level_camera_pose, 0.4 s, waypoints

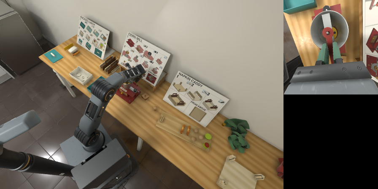R -38 925 709, -34 90 27, 62 0 79, 15. Base. Camera 1121, 5 85 53, 100 -5 0
R490731427466590527562500579015 B500500500

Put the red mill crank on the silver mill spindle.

R491732427461587531562499579000
